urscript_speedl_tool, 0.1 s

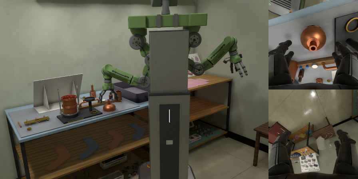R 788 386 1793, 34 94 3, -8 0 100, 126, tips 18 -74 147, 18 74 147, -18 74 147, -18 -74 147. L -230 582 1851, -3 99 10, -94 0 -33, 120, tips 18 68 147, 18 -68 147, -18 -68 147, -18 68 147. Base. Camera 1454, -1 26 96, 100 4 0

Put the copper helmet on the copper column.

speedl(in_tool([0.000, 0.000, 0.000, 0.00, 0.00, 0.00]), a=5) # right
rq_move(0) # right
set_thumb([0.000, 0.000, 0.000]) # right
set_index([0.000, 0.000, 0.000]) # right
set_middle([0.000, 0.000, 0.000]) # right
set_ring([0.000, 0.000, 0.000]) # right
speedl(in_tool([0.023, -0.006, 0.134, 0.00, 0.00, 0.00]), a=5) # left
rq_move(12) # left
set_thumb([0.000, 0.000, 0.000]) # left
set_index([0.000, 0.000, 0.000]) # left
set_middle([0.000, 0.000, 0.000]) # left
set_ring([0.000, 0.000, 0.000]) # left
set_base([0.000, 0.000, 0.00])
